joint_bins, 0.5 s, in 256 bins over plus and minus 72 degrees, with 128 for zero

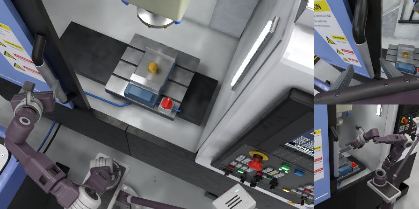R joints -31 -27 43 105 -19 60 51, 255 262 536, 67 38 -64, 50 -87 0, 79. Camera 9 -217 1447, 35 11 -93, 40 -91 4

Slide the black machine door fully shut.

138 135 134 141 121 108 134 148
